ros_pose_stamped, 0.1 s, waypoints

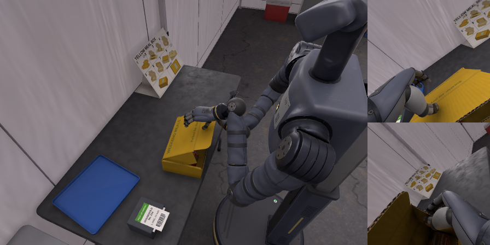R 441 -193 899, 96 26 -9, 26 -96 -3, 0, tips 12 37 125, 21 51 125, 5 52 125, -13 53 121, -27 49 109. L 423 -44 996, 29 1 -96, -96 -3 -29, 56, tips 15 -12 124, 21 -82 125, 4 -82 125, -13 -83 121, -27 -85 109. Base. Camera 219 621 1759, 25 -63 -73, -94 -34 -3
right_pose: {position: {x: 0.4409, y: -0.1931, z: 0.8986}, orientation: {x: -0.731, y: -0.089, z: -0.669, w: 0.099}}
right_gripper: {position: 0.0000}
right_thumb: {thumb_x: 0.0119, thumb_y: 0.0370, thumb_z: 0.1248}
right_index: {index_x: 0.0209, index_y: 0.0508, index_z: 0.1250}
right_middle: {middle_x: 0.0047, middle_y: 0.0515, middle_z: 0.1245}
right_ring: {ring_x: -0.0128, ring_y: 0.0534, ring_z: 0.1211}
right_little: {little_x: -0.0272, little_y: 0.0493, little_z: 0.1092}
left_pose: {position: {x: 0.4230, y: -0.0435, z: 0.9956}, orientation: {x: -0.710, y: 0.689, z: -0.101, w: 0.103}}
left_gripper: {position: 0.0555}
left_thumb: {thumb_x: 0.0151, thumb_y: -0.0119, thumb_z: 0.1245}
left_index: {index_x: 0.0210, index_y: -0.0823, index_z: 0.1253}
left_middle: {middle_x: 0.0036, middle_y: -0.0824, middle_z: 0.1254}
left_ring: {ring_x: -0.0126, ring_y: -0.0829, ring_z: 0.1214}
left_little: {little_x: -0.0271, little_y: -0.0848, little_z: 0.1089}
base: {forward: 0.0000, left: 0.0000, turn_left: 0.000}

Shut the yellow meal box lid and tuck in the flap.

right_pose: {position: {x: 0.4412, y: -0.1936, z: 0.9000}, orientation: {x: -0.731, y: -0.089, z: -0.669, w: 0.099}}
right_thumb: {thumb_x: 0.0183, thumb_y: 0.0481, thumb_z: 0.1218}
right_index: {index_x: 0.0207, index_y: 0.0475, index_z: 0.1238}
right_middle: {middle_x: 0.0041, middle_y: 0.0485, middle_z: 0.1238}
right_ring: {ring_x: -0.0123, ring_y: 0.0525, ring_z: 0.1210}
right_little: {little_x: -0.0280, little_y: 0.0490, little_z: 0.1092}
left_pose: {position: {x: 0.4261, y: -0.0435, z: 0.9824}, orientation: {x: -0.710, y: 0.689, z: -0.100, w: 0.105}}
left_gripper: {position: 0.0622}
left_thumb: {thumb_x: 0.0148, thumb_y: -0.0057, thumb_z: 0.1245}
left_index: {index_x: 0.0212, index_y: -0.0833, index_z: 0.1253}
left_middle: {middle_x: 0.0041, middle_y: -0.0825, middle_z: 0.1250}
left_ring: {ring_x: -0.0126, ring_y: -0.0831, ring_z: 0.1214}
left_little: {little_x: -0.0271, little_y: -0.0850, little_z: 0.1089}
base: {forward: 0.0001, left: 0.0000, turn_left: 0.001}
